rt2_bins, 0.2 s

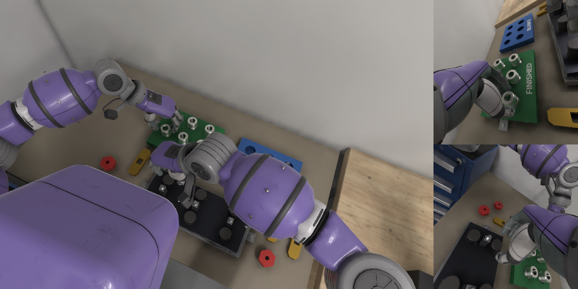R 452 84 108, 0 0 -100, 14 99 0, 40, tips 15 19 125, 24 73 125, 6 74 125, -11 42 59. L 594 190 52, 0 0 -100, -48 88 0, 33, tips 15 -22 124, 25 -71 125, 6 -70 125, -10 -42 57. Camera 262 -84 709, 46 15 -87, 42 -91 7

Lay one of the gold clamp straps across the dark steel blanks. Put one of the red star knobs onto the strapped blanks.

0 129 96 130 128 127 131 135 128 128 128 128 128 128 128 128 128 128 128 131 126 129 144 128 128 124 156 128 127 128 128 128 128 128 128 128 128 129 131
